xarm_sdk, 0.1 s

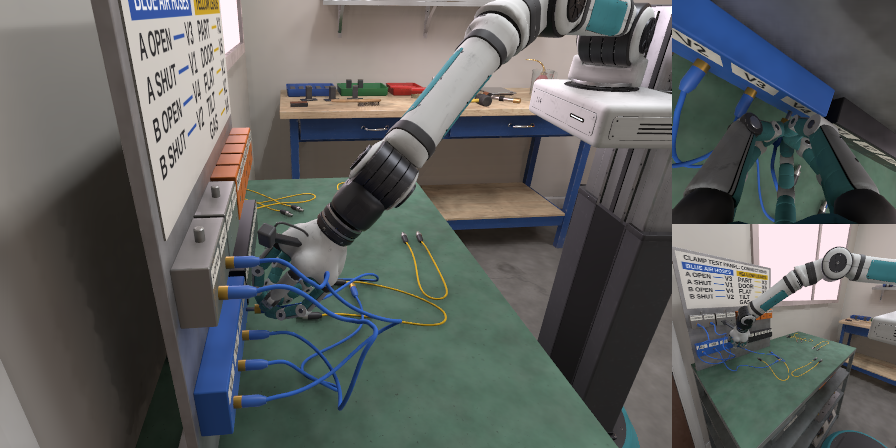R 739 481 132, 63 3 -78, -20 -96 -20, 3, tips 0 -9 143, 8 -3 142, 3 5 142, -4 12 144, -10 -8 145. Base. Camera 638 1001 520, 1 -90 -45, -100 -1 1
arm.set_servo_cartesian([738.7, 481.2, 131.8, -165.9, -36.7, -20.5])
arm.set_gripper_position(15)
arm.move_thumb(0.0, -8.8, 142.6)
arm.move_index(7.9, -3.0, 142.3)
arm.move_middle(3.5, 5.4, 141.7)
arm.move_ring(-4.1, 12.3, 144.5)
arm.move_little(-10.4, -8.2, 144.7)
base.move(0.0, 0.0, 0.0)

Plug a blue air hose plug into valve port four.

arm.set_servo_cartesian([740.2, 481.1, 132.2, -165.9, -36.8, -20.5])
arm.set_gripper_position(86)
arm.move_thumb(0.0, 8.8, 129.6)
arm.move_index(-18.0, 6.0, 120.2)
arm.move_middle(-11.4, -16.2, 119.9)
arm.move_ring(11.8, -16.2, 118.7)
arm.move_little(18.5, 7.8, 118.6)
base.move(-0.1, -0.1, 0.0)
